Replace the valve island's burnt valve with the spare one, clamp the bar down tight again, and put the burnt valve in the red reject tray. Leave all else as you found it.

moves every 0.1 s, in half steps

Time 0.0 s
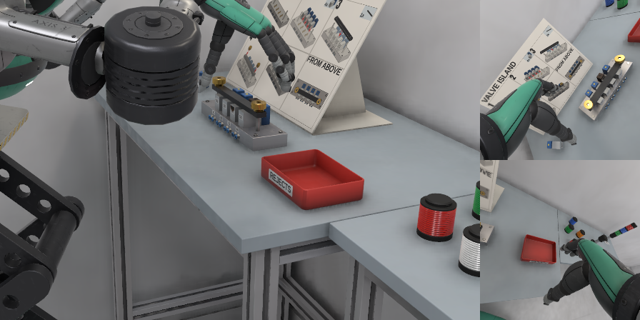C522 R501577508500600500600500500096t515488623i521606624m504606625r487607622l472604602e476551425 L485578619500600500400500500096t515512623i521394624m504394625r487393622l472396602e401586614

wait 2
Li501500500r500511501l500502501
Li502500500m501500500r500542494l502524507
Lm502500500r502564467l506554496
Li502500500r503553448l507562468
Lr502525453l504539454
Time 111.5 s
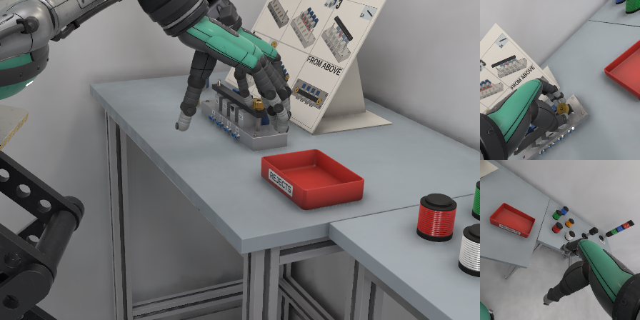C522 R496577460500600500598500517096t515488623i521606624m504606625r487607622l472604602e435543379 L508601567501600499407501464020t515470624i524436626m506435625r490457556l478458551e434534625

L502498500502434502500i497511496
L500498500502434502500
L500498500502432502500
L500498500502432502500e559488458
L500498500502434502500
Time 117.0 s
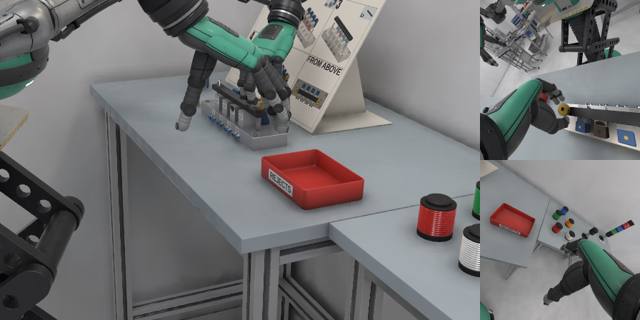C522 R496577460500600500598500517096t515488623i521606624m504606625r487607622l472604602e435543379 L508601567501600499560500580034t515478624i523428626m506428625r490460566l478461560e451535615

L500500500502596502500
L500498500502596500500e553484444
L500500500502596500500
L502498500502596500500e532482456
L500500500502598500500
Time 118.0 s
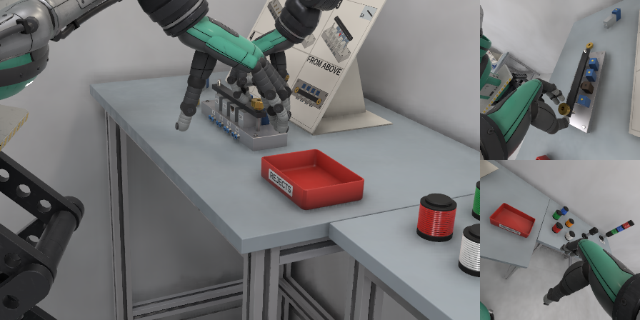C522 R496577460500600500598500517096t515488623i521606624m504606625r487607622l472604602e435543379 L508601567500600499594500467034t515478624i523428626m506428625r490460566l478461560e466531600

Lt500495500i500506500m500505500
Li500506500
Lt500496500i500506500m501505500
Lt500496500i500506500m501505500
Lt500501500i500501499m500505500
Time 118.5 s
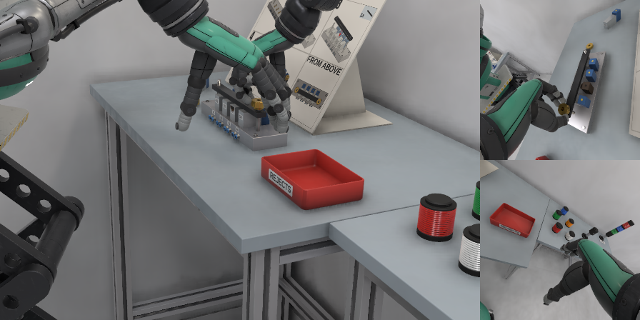C522 R496577460500600500598500517096t515488623i521606624m504606625r487607622l472604602e435543379 L508601567500600500594500467023t515473625i524435626m507435626r490460566l478461560e466531600

Lt501495499i500504499m500502499
Lt502486496i499508497m499505497r500500497l501499498
Lt502481494i499510497m500507496
Lt502485496i499509498m500506498r500500497l501499497
L500498500500492500500t502485496m500507498r500500497l501500497
L500498500500468500500i498510497r500500497
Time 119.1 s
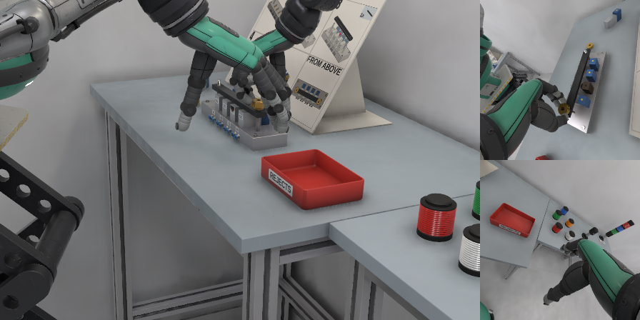C522 R496577460500600500598500517096t515488623i521606624m504606625r487607622l472604602e435543379 L508601567500600500595500469021t515471624i525436626m507436625r490460563l479460557e466531600

L500500500500446500500t502485496m499508497r500500497l500500498e494500509
L500500502500436500500t502484496r500500497l500500498
L500498500500434500500t502483495l500500498
L500500500500434500500t503481495i498510497r500499497l500499498
L500500500500436500500t503481494i498511497m500508497l500499498
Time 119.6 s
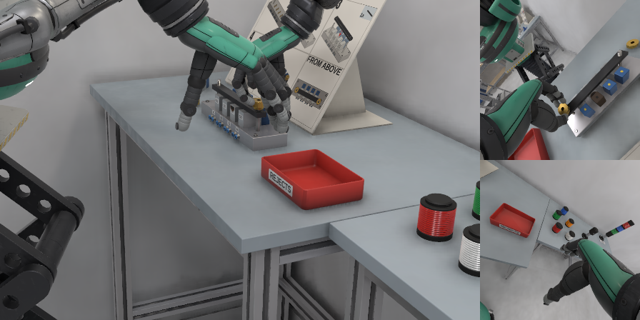C522 R496577460500600500598500517096t515488623i521606624m504606625r487607622l472604602e435543379 L508601567500600500597500523020t514472624i524436626m506437625r490460559l479460553e463533604

L500498502500436500500t503480494e473500531
L500498502498434500500i498512496m500509496r500499499l500499498
L498498500498434498500t504479493r500499499
L498498500500436498500l500499499
L498498502500436500500r500499499e459500536
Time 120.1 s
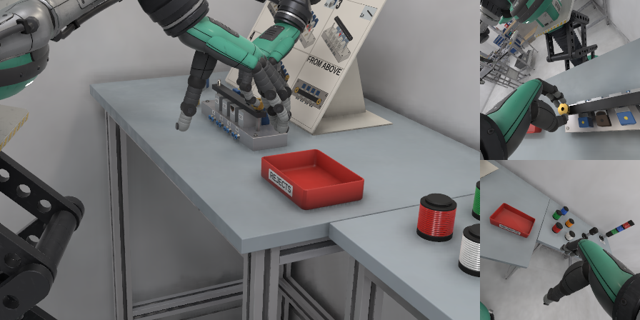C522 R496577460500600500598500517096t515488623i521606624m504606625r487607622l472604602e435543379 L508601567500600500568500573020t514471624i524437626m506437625r490458557l478459551e454534613

L498498502498434500500r500499499
L498498502498434500500
L498498502500436500500
L498498500500436500500e448502531
L498498500500434498500
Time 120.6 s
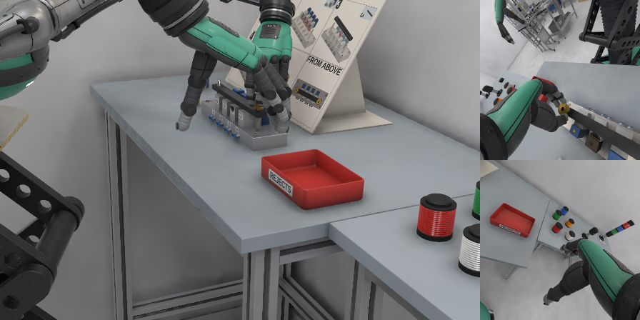C522 R496577460500600500598500517096t515488623i521606624m504606625r487607622l472604602e435543379 L508601567499600500516500599020t514471624i524437626m506437625r490458556l478458551e441535622

L498498500500434498500
L498498502500436500500
L498498502498436500500
L498498500500434498500e453502518
L498498500500434498500
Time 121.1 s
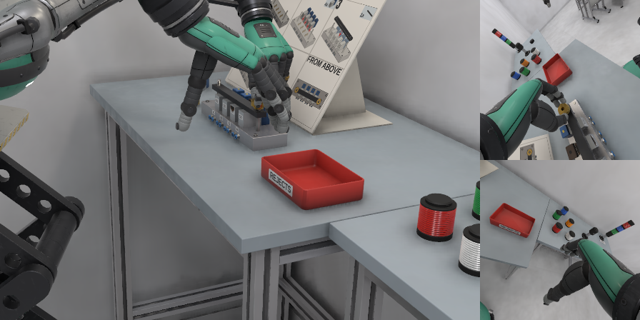C522 R496577460500600500598500517096t515488623i521606624m504606625r487607622l472604602e435543379 L508601567500600500457500590020t514471624i524436626m506436625r490458556l478458551e428536628

L498498500500436498500
L498498500500436500500
L498498498500434500500
L498498500502434498500
L496498499502436498500
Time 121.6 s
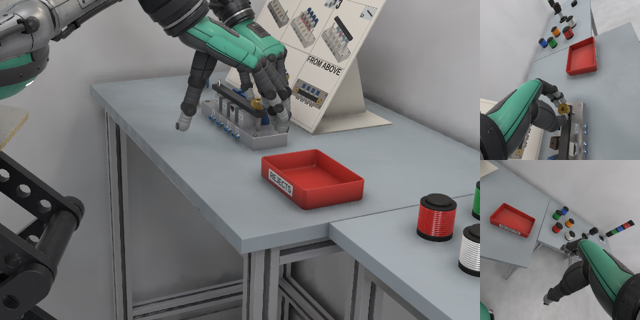C522 R496577460500600500598500517096t515488623i521606624m504606625r487607622l472604602e435543379 L508600567500600499414500551020t514471624i524436626m506436625r490458556l478458551e420538630

L498498498502436498500
L498498498502434500500
L498498498502434500500
L498498498502434498500t506480494i497513496r499499500e544482487
L498498498502434498500
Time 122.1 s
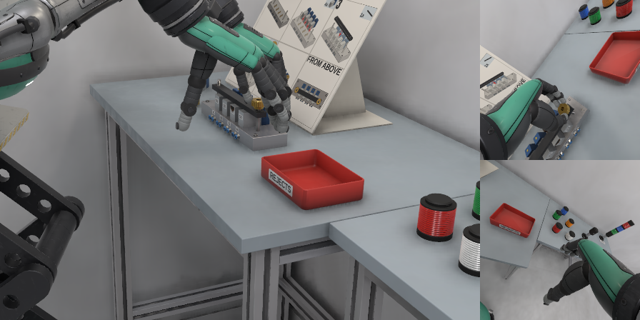C522 R496577460500600500598500517096t515488623i521606624m504606625r487607622l472604602e435543379 L508600567500600499400500494020t514471624i524436626m506436625r490457556l478458551e426537628

L498498498502434500500e560472479
L498498498502434500500
L500498498502434500500
L500498498502436500500
L500498498502436500500e564480461
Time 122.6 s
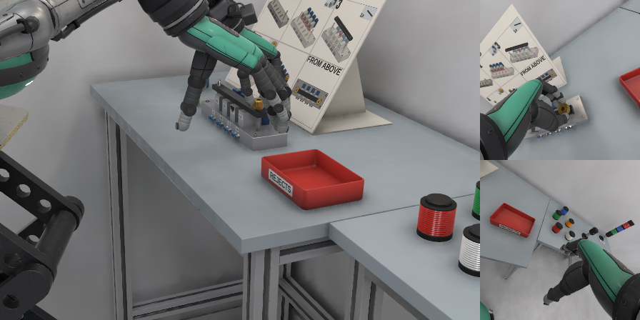C522 R496577460500600500598500517096t515488623i521606624m504606625r487607622l472604602e435543379 L508600567500600499421500439020t516471624i523436626m506436625r489457556l478458551e441532622

L500498498504434501500t503480493
L500498498503434503500
L500498498502434502500
L500498498502434500500e546496461
L500498498502436500500t500480493m500508497
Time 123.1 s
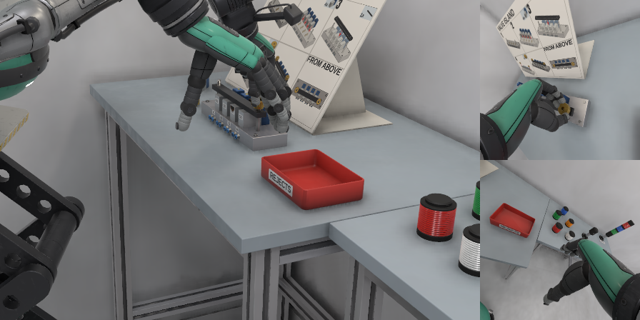C522 R496577460500600500598500517096t515488623i521606624m504606625r487607622l472604602e435543379 L508600567500600499469499405020t517471624i523435626m506437625r489457556l478458551e455530612

L500498498502436500500
L500498498502434502500e532500466
L500498500502442502500e525488469
L500498500502466500500
hold
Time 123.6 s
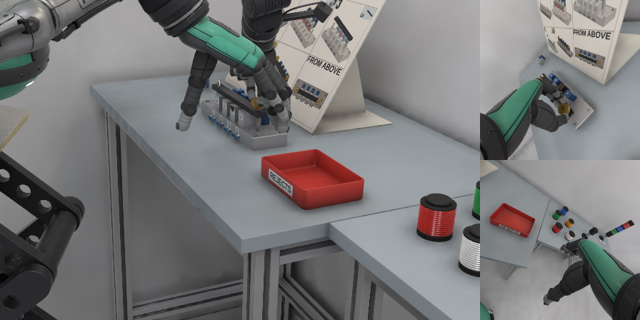C522 R496577460500600500598500517096t515488623i521606624m504606625r487607622l472604602e435543379 L508600567500600500518500402020t515471624i523436626m506437625r489457556l478458551e462529604

hold
L500498500
hold
hold
L500500500
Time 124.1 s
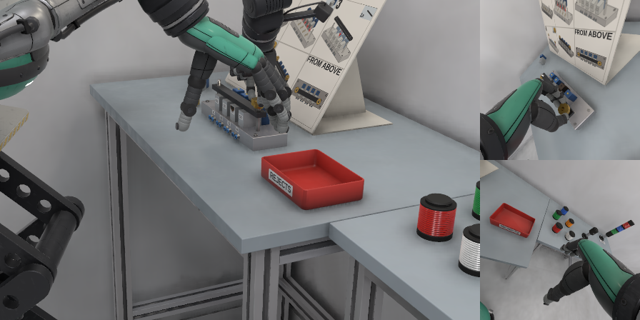C522 R496577460500600500598500517096t515488623i521606624m504606625r487607622l472604602e435543379 L508600567500600501518501402020t515471624i523436626m506437625r489457556l478458551e462529604

L502500500
hold
hold
Lt500482494i499512496m500507497
Lt500492498i499506499m500503499
